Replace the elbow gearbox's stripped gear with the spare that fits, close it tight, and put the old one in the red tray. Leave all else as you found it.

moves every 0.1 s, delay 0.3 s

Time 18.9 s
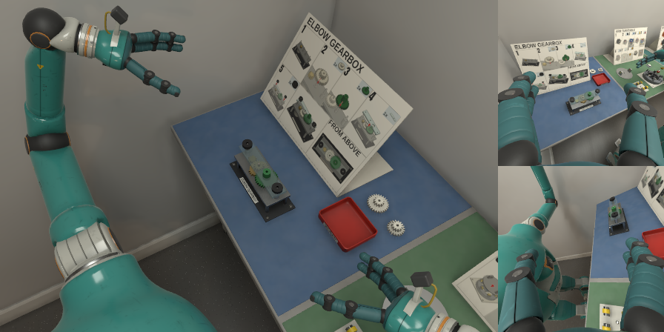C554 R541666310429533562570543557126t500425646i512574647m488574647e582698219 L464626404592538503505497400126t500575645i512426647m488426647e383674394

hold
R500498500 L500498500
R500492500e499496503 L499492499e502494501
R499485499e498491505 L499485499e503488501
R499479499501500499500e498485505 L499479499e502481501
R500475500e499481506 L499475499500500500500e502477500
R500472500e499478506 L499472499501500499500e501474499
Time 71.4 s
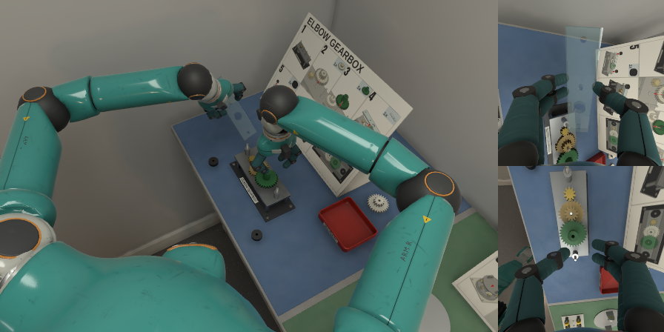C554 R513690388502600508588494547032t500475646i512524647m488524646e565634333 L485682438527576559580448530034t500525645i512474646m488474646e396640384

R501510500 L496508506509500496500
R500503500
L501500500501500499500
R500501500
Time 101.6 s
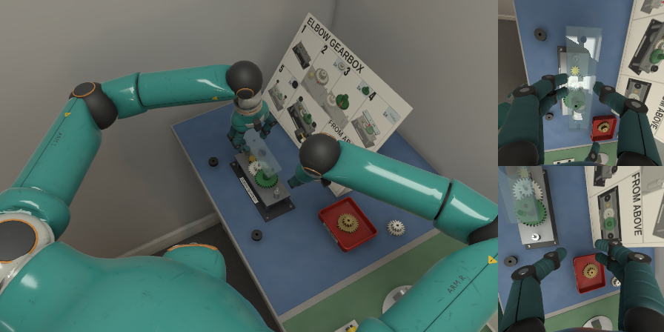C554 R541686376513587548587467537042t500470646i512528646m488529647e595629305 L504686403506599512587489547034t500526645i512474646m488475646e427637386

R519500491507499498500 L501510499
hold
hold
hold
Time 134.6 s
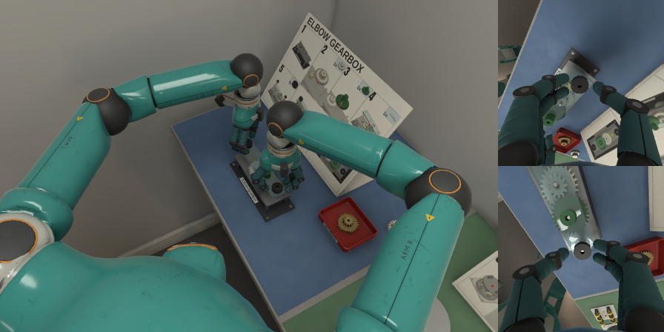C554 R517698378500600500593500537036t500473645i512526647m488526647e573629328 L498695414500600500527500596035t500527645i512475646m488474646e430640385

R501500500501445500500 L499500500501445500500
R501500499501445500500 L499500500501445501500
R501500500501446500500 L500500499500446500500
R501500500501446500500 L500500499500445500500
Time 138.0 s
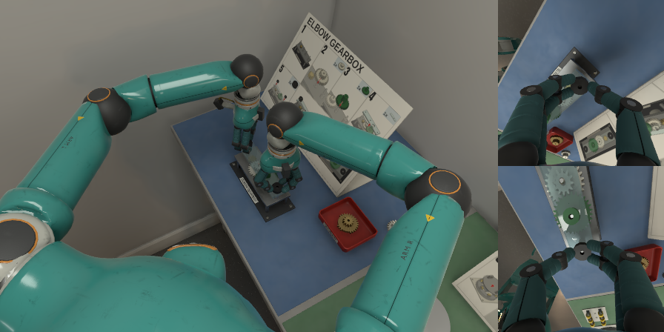C554 R518698378500600500600500507016t500483644i512516646m488516646e573630329 L499696414500600500554500584017t500518644i512484645m488483646e430639385

R500501501499555500500 L501500499499555500500
R501501500499554501500 L500500499499554500500
R501501500500554501500 L500501498500554500500
R501501500499555500500 L500501498500555500500
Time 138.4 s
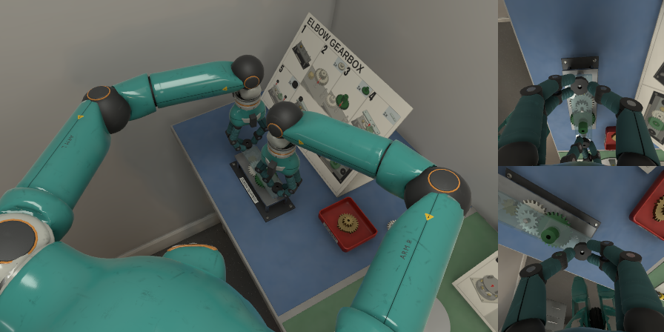C554 R518698378500600500574500433016t500483644i512516646m488516646e572629329 L499696413500600500598500518017t500518644i512484645m488483646e430638385

R501501500499555500500 L500500499500555500500
R501501500499555500500 L499500499499555500500
R501501500499555501500 L499500499499555500500
R501501500499554501500 L499501499500554500500
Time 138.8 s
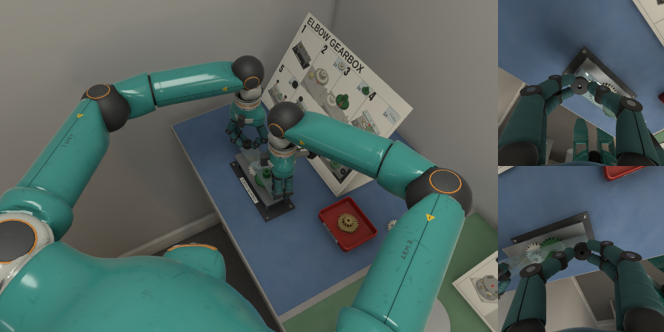C554 R518698379500600500502500400016t500483644i512516646m488516646e573629329 L499696413500600500581500441017t500518644i512484645m488482646e430637386

R500501499499554500500e500496499 L499500500500554500500
R500501499499555500500 L499500500500555500500
R500500499499555500500 L499500500499555500500
R500501499499554500500 L499500500499555500500
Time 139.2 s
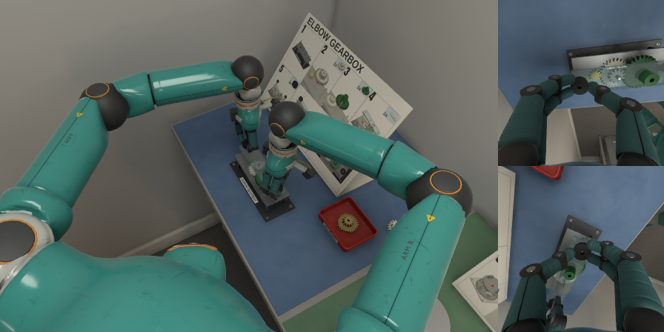C554 R518699378499600500429500429016t500483644i512516646m488516646e573629328 L499696413500600500514500401017t500517644i512484645m488482646e429636386

R500501499499550500500 L499500501500551500500
R500500500500532500500 L500500500500532500500
R500500500500512500500 L500500500500512500500t500484493i500511496m500514495
Lt500488495i500509497m500511496
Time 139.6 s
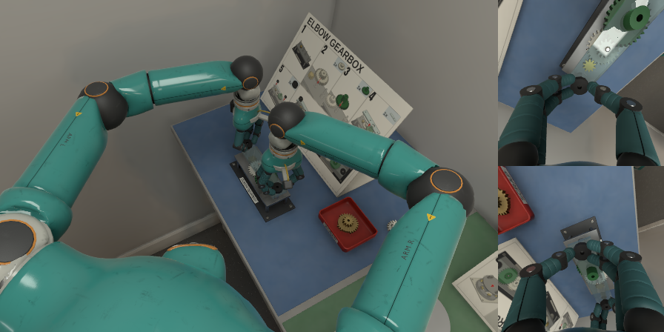C554 R518699378500600500400500502016t500483644i512516646m488516646e573628328 L498696413500600500438500422017t500517644i512484645m488482646e429635386

hold
Rt500514494i500489496m500489496 Lt500491497i500507498m500508498
Rt500505498i500496499m500496499 Lt500497499i500502499m500503499
Rt500499500i500501500m500501500 L500500500500499500500t500501500i500499500m500499500
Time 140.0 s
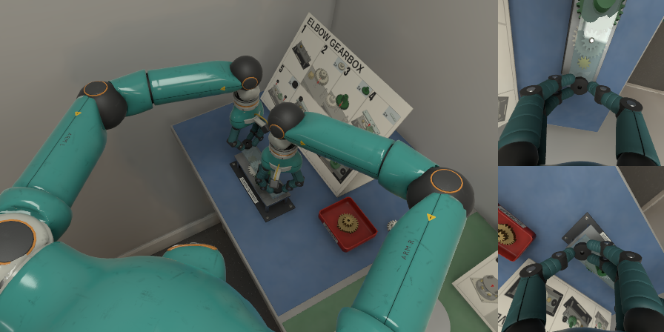C554 R518698378500600500402500521016t500483644i512516646m488516646e573628328 L498696413500600500424500435018t500518644i512483646m488482646e429635386

R500500500t500498500i500502500m500502500 Lt500502500i500498500m500498500
R500499500500498500500t500497500i500503500m500503500 L500499500500498500500t500503500i500497500m500497500
R500498500500491500500t500496500i500504500m500504500 L500498500500491500500t500504500i500496500m500496500
R500498500500482500500t500494500i500507500m500507500 L500498500500482500500t500505500i500494500m500495500
R500499501501467500500 L500499500500467500500t500505500e501504500
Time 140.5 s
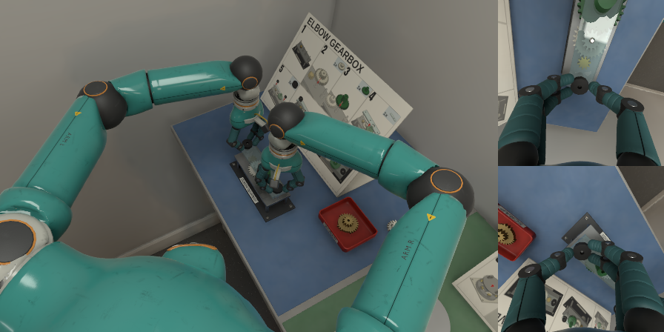C554 R518698378500600500402500520021t500480645i512519646m488519646e573628328 L498696413500600500425500434023t500520645i512481646m488480646e429635386

R500500501501453500500t500496501 L501500500500453500500
R500500501501446500500i500502501 L501501500500447500500t500502501i500498501
R500500501501445500500m500501501 L501500500500445500500
R499500500501445499500 L501500500500445500500
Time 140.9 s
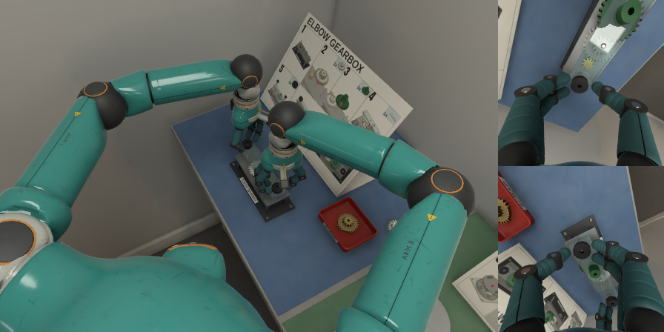C554 R518698378500600500403500474033t500474645i512525646m488525646e573628328 L498696413500600500463500407033t500526645i512476646m488475646e429636386

R499500500501446499500 L501500500501445500500
R499500500501445500500 L501501500501445500500
R499501500501445500500e499498501 L500501500500446500500
R499501500501445499500 L500500500500446500500
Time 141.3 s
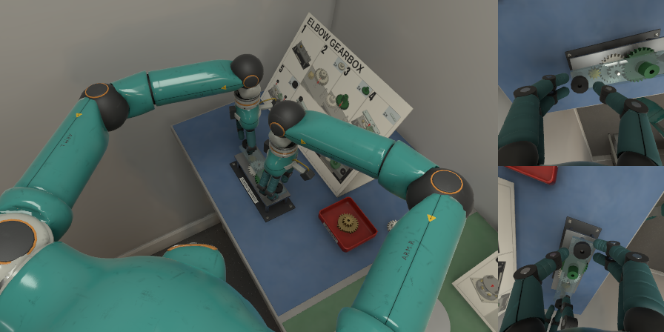C554 R518698379500600500453500412036t500473645i512526647m488526647e573629328 L499695413500600500542500409035t500527646i512475647m488475646e429637385

R499500500501445499500 L500500501500445500500
R499500500501446500500 L501500501500445500500
R500500500501446500500 L500500501500445500500
R500500500501445500500 L500500501501445500500
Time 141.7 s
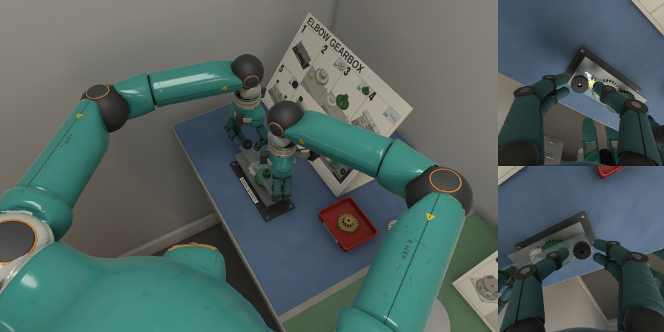C554 R518698379500600500532500405036t500473645i512526647m488526647e573628329 L499696413500600500595500468035t500527646i512475647m488475646e430637385

R500500499501445500500 L500500501501445500500
R500500499501446500500 L500500501500446500500
R500500499501445499500 L499500501500445500500
R500500499501445499500 L499500500500445500500
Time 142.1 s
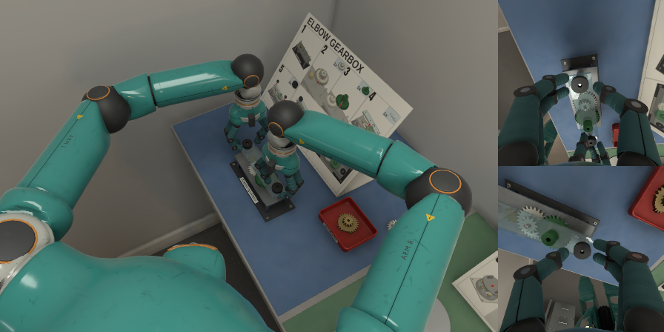C554 R518698378500600500591500458036t500473645i512526647m488526647e573629329 L499696413500600501588500547035t500527646i512475647m488475646e430638385

R500500499501445500500 L499500500500445500500
R500500499501445500500e501497499 L499500500500445500500
R500500500501446500500 L499501500500445500500
R501500500501446500500 L499501500500446500500
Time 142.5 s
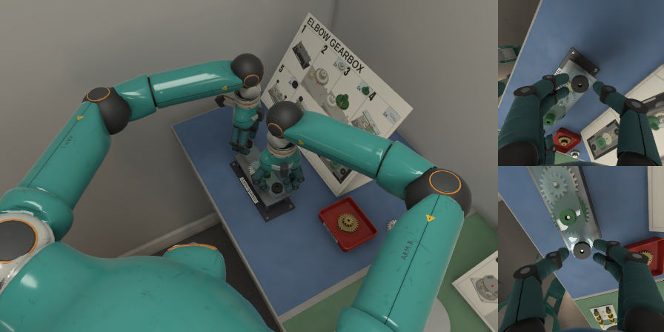C554 R518698378500600500593500537036t500473645i512526647m488526647e573629328 L499695413500600500527500596035t500527646i512475647m488475646e430639385

R501501500501445500500 L499501500500446500500
R501500500501445499500 L500499500500445500500e501506499
R501500500501445499500 L500499499500445501500
R500500500501445500500 L499500499500445501500
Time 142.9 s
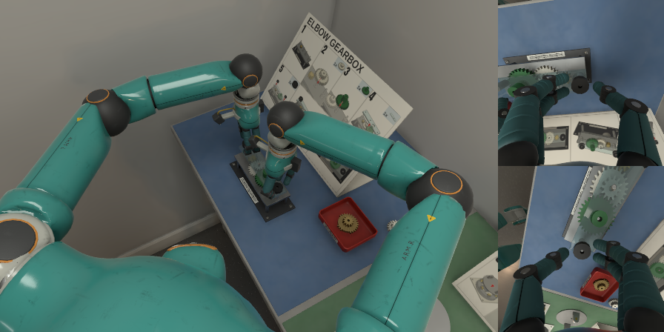C554 R518698378500600500537500593036t500473645i512526647m488526647e573629328 L498696413500600500449500586035t500527646i512475647m488475646e429640385

R501500500501449500500 L500501499501449500500
R501500500501468500500 L500501500501468500500
L500500500
hold
